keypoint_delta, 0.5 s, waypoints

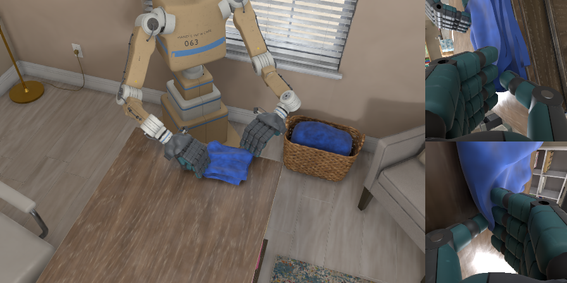R -47 1319 1080, 75 56 -36, 52 -83 -20, 1, tips 0 -25 177, 43 2 183, 14 2 183, -14 2 183, -43 2 183. L 173 1308 1179, -64 47 -61, 34 88 32, 1, tips 0 19 181, 43 -8 183, 14 -8 183, -14 -8 183, -43 -7 183. Camera 2145, 0 73 68, 100 0 0

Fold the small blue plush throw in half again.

R500500500502496498497504500t500517494i500491496m500491496r500491496l500492495 L499494497505518508491482496t500506499i500487500m500485500r500485500l500487500
